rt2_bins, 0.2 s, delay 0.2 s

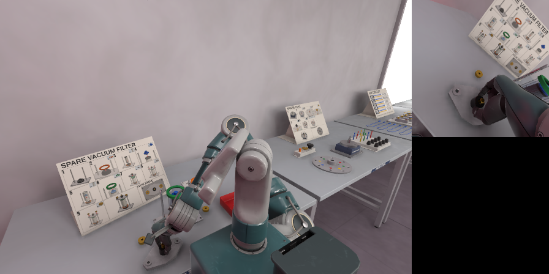R 336 118 34, -1 0 -100, 97 26 -1, 13, tips 15 29 124, 16 68 125, 6 45 63, -10 43 56, -22 42 51. Base. Camera -204 253 657, 80 -47 -37, -51 -86 -2

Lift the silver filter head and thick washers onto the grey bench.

0 127 127 127 128 128 128 212 127 111 133 126 145 133 128 128 128 128 128 128 128 128 128 128 128 128
